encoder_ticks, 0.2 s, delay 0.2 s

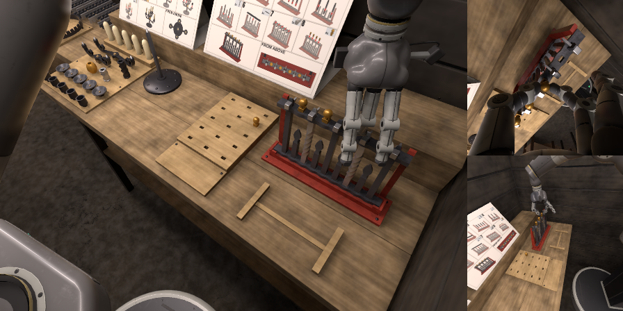R joints 0 50 -45 74 7 83 89, 635 -302 244, -6 -4 -100, -93 -37 7, 13, tips 0 -20 175, 30 95 176, 0 17 177, -30 99 175. Torso joints 834. Base. Camera 170 -303 668, 52 33 -79, 47 -88 -6
2051,2618,1535,2894,2129,2995,3057,13,0,-20,175,30,95,176,0,17,177,-30,99,175,834,0,0,2048

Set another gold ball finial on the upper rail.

2051,2624,1538,2899,2139,2982,3060,0,0,-10,171,30,95,177,0,2,171,-30,99,175,834,0,0,2048
